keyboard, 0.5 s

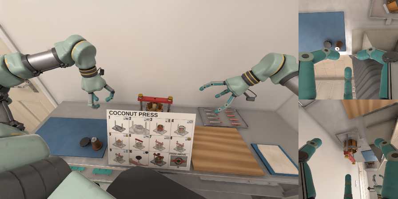R 321 356 429, -50 83 24, -75 -28 -60, 130, tips 0 -73 147, 63 36 147, -63 36 147. L -230 350 389, 0 100 0, 91 0 42, 42, tips 0 30 132, 25 -15 132, -25 -15 133. Base. Head 26 40. Camera 641, 0 65 76, 100 0 0

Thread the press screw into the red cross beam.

R> x1 L> a56 f87 s53 q35
